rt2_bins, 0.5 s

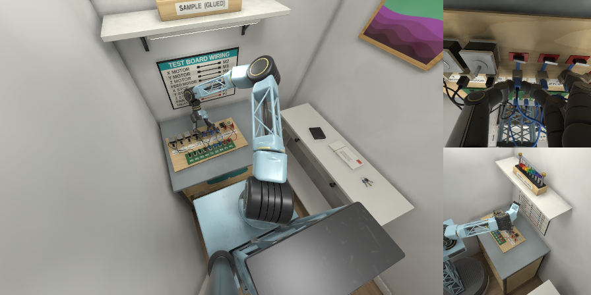R 658 54 59, -48 -2 -87, 3 -100 0, 7, tips 0 -16 175, 30 95 176, 0 15 177, -30 96 176. Base. Camera 5 178 899, 50 -20 -84, -37 -93 0

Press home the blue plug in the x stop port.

0 128 128 128 128 128 128 255 128 128 128 128 128 128 128 128 128 128 128 128 128 128 128
